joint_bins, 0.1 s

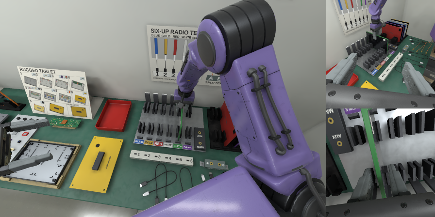R joints 137 -8 -11 105 34 -41 17, 489 -278 957, -1 1 -100, 48 88 0, 34. L joints 158 111 35 127 -18 -81 135, 384 221 1185, 13 -93 -33, -98 -7 -17, 94. Torso joints 817. Base. Head -21 52. Camera 120 -27 1525, 57 -22 -79, -36 -93 0

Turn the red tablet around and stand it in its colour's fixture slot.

137 127 127 130 128 119 132 92 128 128 128 128 128 128 128 255 128 128 128 128 128 128
